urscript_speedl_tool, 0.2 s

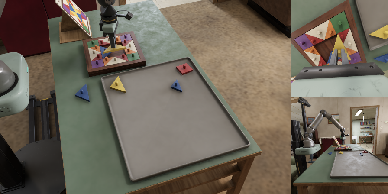R -177 710 1047, 0 100 0, -9 0 -100, 11. Base. Camera 800, -3 71 70, 100 5 0

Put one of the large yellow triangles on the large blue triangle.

speedl(in_tool([-0.033, -0.043, 0.061, 0.00, -0.01, 0.12]), a=5)
rq_move(255)
set_base([0.000, 0.000, 0.00])
